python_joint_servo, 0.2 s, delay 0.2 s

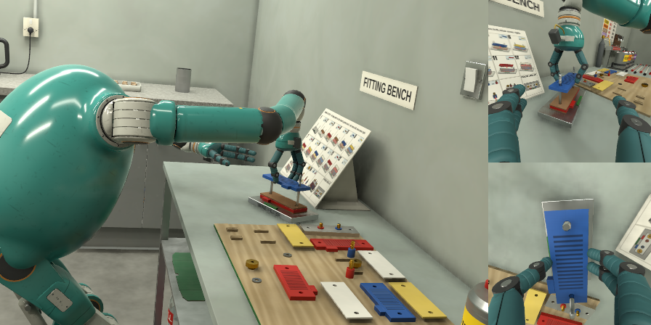R joints 111 43 -66 64 86 -97 40, 635 -129 107, 0 -2 -100, 100 8 -1, 51, tips 0 -35 146, 12 34 147, -12 34 147. L joints 72 66 -59 110 14 6 145, 559 19 129, 42 -90 -9, -91 -42 0, 126, tips 0 75 145, 12 -74 147, -12 -74 147. Torso joints 369. Base. Camera -479 -1547 583, 54 80 -24, 84 -53 11
right.servo_j([1.937, 0.753, -1.147, 1.114, 1.496, -1.701, 0.702])
right.gripper.move(0.051)
right.move_thumb(0.000, -0.035, 0.146)
right.move_index(0.012, 0.034, 0.147)
right.move_middle(-0.012, 0.034, 0.147)
left.servo_j([1.261, 1.150, -1.026, 1.920, 0.249, 0.113, 2.530])
left.gripper.move(0.126)
left.move_thumb(0.000, 0.075, 0.145)
left.move_index(0.012, -0.074, 0.147)
left.move_middle(-0.012, -0.074, 0.147)
torso.move(0.369)
base.move(0.000, 0.000, 0.000)

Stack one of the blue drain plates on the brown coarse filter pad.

right.servo_j([1.921, 0.751, -1.149, 1.119, 1.487, -1.685, 0.705])
right.gripper.move(0.036)
right.move_thumb(0.000, -0.022, 0.143)
right.move_index(0.012, 0.024, 0.145)
right.move_middle(-0.012, 0.024, 0.146)
